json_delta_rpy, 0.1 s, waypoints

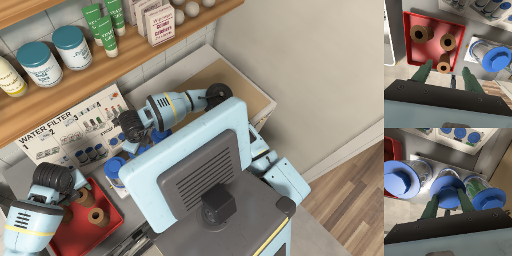R 489 7 188, 0 0 -100, 46 -89 0, 46. L 466 273 237, 0 0 -100, -2 -100 0, 72. Base. Camera 85 157 1164, 31 -34 -89, -66 -75 6

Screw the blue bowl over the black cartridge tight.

{"right": {"position": {"x": 0.8, "y": -1.8, "z": 0.4}, "rotation": {"roll": -0.5, "pitch": -0.2, "yaw": -6.2}, "grip": 0.33}, "left": {"position": {"x": 0.1, "y": 0.4, "z": 0.3}, "rotation": {"roll": 0.0, "pitch": -0.3, "yaw": -0.1}}, "base": {"forward": -1.0, "left": -0.2, "turn_left": 0.0}}
